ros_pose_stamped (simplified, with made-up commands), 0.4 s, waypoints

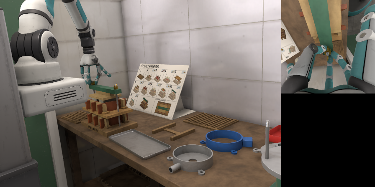R 452 335 223, 0 0 -100, -38 93 0, 20, tips 0 -18 148, 113 -37 129, 9 13 147, -7 20 147, -113 -37 129. Base. Camera -241 -822 423, 65 73 -21, 73 -67 -9
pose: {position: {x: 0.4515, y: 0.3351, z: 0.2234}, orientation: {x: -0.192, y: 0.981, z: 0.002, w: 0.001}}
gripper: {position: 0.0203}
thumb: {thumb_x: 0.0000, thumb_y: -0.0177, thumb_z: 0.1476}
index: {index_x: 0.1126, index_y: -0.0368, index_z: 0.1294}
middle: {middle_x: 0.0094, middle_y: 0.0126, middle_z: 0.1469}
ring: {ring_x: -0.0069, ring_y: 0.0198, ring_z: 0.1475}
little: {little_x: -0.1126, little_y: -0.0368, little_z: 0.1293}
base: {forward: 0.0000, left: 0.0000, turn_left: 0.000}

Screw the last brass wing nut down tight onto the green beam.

pose: {position: {x: 0.4529, y: 0.3340, z: 0.2226}, orientation: {x: 0.034, y: 0.999, z: -0.001, w: -0.001}}
gripper: {position: 0.0068}
thumb: {thumb_x: 0.0000, thumb_y: -0.0159, thumb_z: 0.1463}
index: {index_x: 0.1120, index_y: -0.0367, index_z: 0.1298}
middle: {middle_x: 0.0095, middle_y: 0.0133, middle_z: 0.1464}
ring: {ring_x: -0.0055, ring_y: 0.0075, ring_z: 0.1470}
little: {little_x: -0.1133, little_y: -0.0367, little_z: 0.1287}
base: {forward: 0.0001, left: 0.0000, turn_left: 0.000}
